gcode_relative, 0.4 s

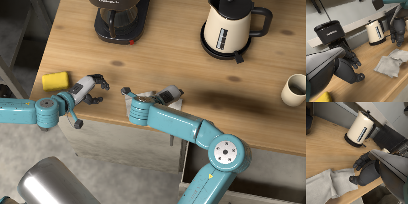R 561 -173 977, 17 7 -98, 71 -71 7, 27, tips 15 26 124, 24 68 125, 7 68 125. L 551 39 978, 26 -42 -87, -92 18 -36, 25, tips 15 -27 124, 24 -67 126, 7 -67 125. Camera -5 -269 2344, 37 9 -92, 19 -98 -2

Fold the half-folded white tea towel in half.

T1 G91 G1 X0.3 Y-14.5 Z-2.4 A2.8 B-3.5 C15.4 S27.6
T2 G91 G1 X1.6 Y-19.9 Z-3.8 A-1.1 B4.8 C3.6 S25.3
